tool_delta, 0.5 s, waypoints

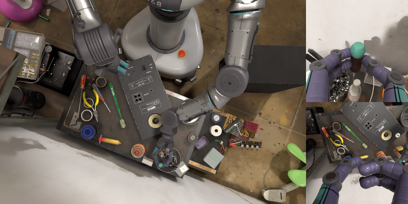R -102 610 141, 0 100 0, 93 0 -36, 0, tips 0 0 96, 8 7 72, -8 7 72. L 24 871 -135, -21 40 -89, -97 0 23, 8, tips 0 10 96, 8 -10 96, -8 -10 97. Camera 989, 0 100 8, 100 0 0

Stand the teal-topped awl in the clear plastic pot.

R500500500t500500500i500500500m500500500 L495500503500501500492t500486493i500514493m500513495
